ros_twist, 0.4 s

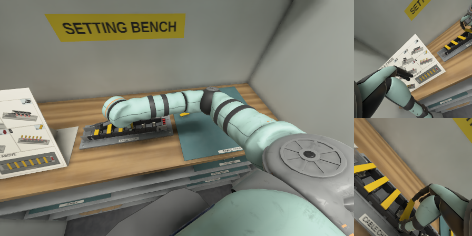R 495 -44 70, 0 0 -100, 95 -30 1, 35, tips 12 5 105, 12 69 105, 6 38 53. L 323 341 264, -1 0 -100, -100 -1 1, 81, tips 13 10 103, 18 -89 104, 3 -90 105. Base. Head -29 47. Camera 107 -36 540, 53 -33 -78, -48 -87 4

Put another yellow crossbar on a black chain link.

right_twist: {linear: {x: 0.005, y: -0.002, z: -0.019}, angular: {x: 0.00, y: 0.00, z: 0.00}}
right_gripper: {position: 0.020}
right_thumb: {thumb_x: 0.000, thumb_y: 0.000, thumb_z: 0.000}
right_index: {index_x: 0.000, index_y: 0.000, index_z: 0.000}
right_middle: {middle_x: 0.000, middle_y: 0.000, middle_z: 0.000}
left_twist: {linear: {x: 0.000, y: -0.001, z: 0.000}, angular: {x: 0.00, y: 0.00, z: 0.00}}
left_gripper: {position: 0.081}
left_thumb: {thumb_x: 0.000, thumb_y: 0.000, thumb_z: 0.000}
left_index: {index_x: 0.000, index_y: 0.000, index_z: 0.000}
left_middle: {middle_x: 0.000, middle_y: 0.000, middle_z: 0.000}
cmd_vel: {linear: {x: 0.000, y: 0.000}, angular: {z: 0.000}}
head: {pan: 0.00, tilt: 0.00}
